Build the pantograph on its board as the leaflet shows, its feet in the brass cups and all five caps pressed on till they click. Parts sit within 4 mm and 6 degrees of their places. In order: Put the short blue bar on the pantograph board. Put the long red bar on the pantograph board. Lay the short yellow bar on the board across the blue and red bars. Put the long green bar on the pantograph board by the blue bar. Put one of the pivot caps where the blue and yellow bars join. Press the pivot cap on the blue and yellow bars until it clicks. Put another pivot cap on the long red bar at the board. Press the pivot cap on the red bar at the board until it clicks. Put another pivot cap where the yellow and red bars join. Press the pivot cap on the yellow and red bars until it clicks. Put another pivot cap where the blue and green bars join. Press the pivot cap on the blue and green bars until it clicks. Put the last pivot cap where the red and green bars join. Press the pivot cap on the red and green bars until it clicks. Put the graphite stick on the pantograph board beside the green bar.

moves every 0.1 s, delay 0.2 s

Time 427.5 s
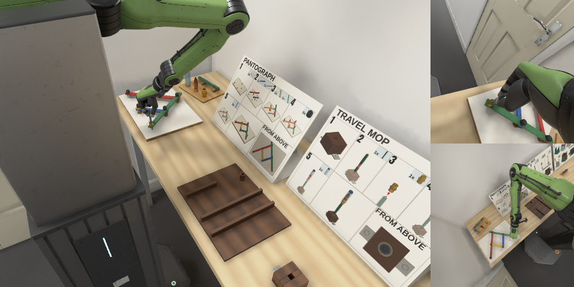C540 R435666492497600507406495534000t515537624i516554626m507545563r490543556e510567467

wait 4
Rt501506498i501493497
Rt500501500i500499500
Rt500499500i500501500
Rt500498500i500502500
Rt500497500i500503500
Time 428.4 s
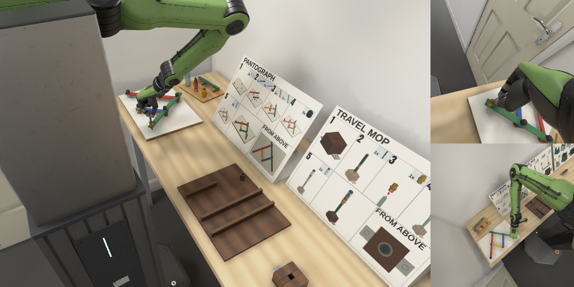C540 R435666492497600507406495534000t515535624i516556626m507545563r490543556e510567467

Rt500494500i499509500m500500502r500499501
Rt500490500i499513499m500499505r500498505
Rt500493500m500499504r500497507
Rt500496500i499505500m500497505r500498506
Rm500498504r500499505
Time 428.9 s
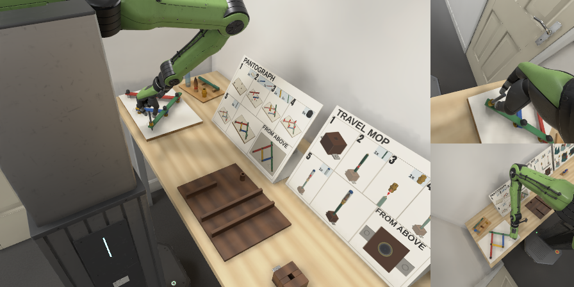C540 R435666492497600507406495534015t515526624i515568625m507544567r490541561e510567467

Rm500501506
hold
hold
hold
hold
